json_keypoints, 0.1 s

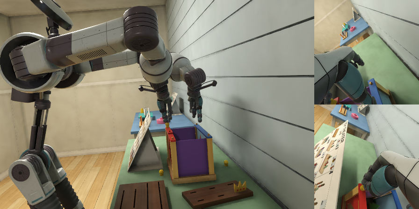R 567 134 1015, 0 0 -100, 43 90 0, 0, tips 19 55 150, 30 63 154, 6 61 153. L 739 135 1010, 0 0 -100, 3 -100 0, 86, tips 21 14 152, 21 -130 153, 8 -54 93. Base. Camera 474 -1225 1252, 4 99 -11, 100 -5 -9
{"right": {"points": [566.6, 134.9, 1135.0, 562.6, 125.3, 1015.0, 571.1, 143.4, 1015.0], "thumb": [19.0, 55.4, 150.5], "index": [29.8, 63.1, 154.2], "middle": [5.7, 61.3, 152.7]}, "left": {"points": [739.3, 134.5, 1130.4, 740.6, 82.1, 1010.2, 737.3, 187.8, 1010.6], "thumb": [21.2, 14.0, 151.7], "index": [21.4, -129.7, 152.6], "middle": [8.3, -54.5, 93.3]}, "base": [0.0, 0.0, 0.000]}

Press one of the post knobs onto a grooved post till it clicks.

{"right": {"points": [566.7, 135.9, 1134.0, 562.7, 126.3, 1014.0, 571.2, 144.4, 1014.0], "thumb": [24.4, 76.1, 140.8], "index": [28.6, 45.6, 146.4], "middle": [6.3, 54.9, 149.8]}, "left": {"points": [739.3, 134.5, 1130.4, 740.6, 82.2, 1010.2, 737.3, 187.7, 1010.6], "thumb": [21.9, 13.1, 152.2], "index": [21.4, -129.9, 152.6], "middle": [8.3, -54.4, 93.1]}, "base": [0.1, 0.0, 0.000]}
